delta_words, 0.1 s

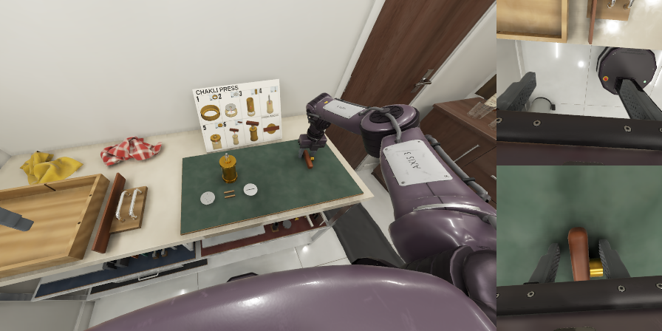R 288 608 555, 0 100 0, 100 0 5, 50. L -520 341 106, 0 100 0, 98 0 21, 110. Base. Head -12 51. Camera 633, 0 78 63, 100 0 0

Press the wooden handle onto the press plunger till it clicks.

R right 1 down 1 tipaway 0 close 40 L right 0 tipaway 0 B500500500 E501500
